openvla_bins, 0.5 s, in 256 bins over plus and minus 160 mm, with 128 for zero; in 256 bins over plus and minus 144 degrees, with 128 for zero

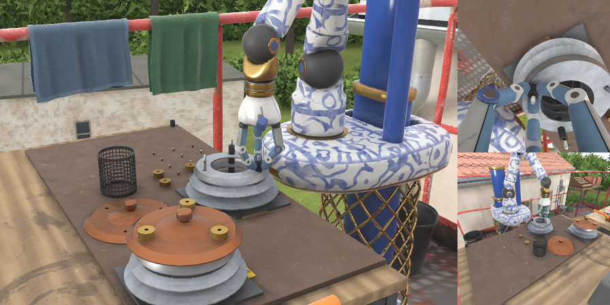R 63 20 1188, 0 93 36, -87 -18 46, 12, tips 0 -15 146, 12 7 146, -13 6 146. Base. Camera 1361, 0 -93 -36

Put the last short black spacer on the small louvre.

128 128 128 128 128 128 48 128 122 128 134 132 128 122 131 128 128 128 128
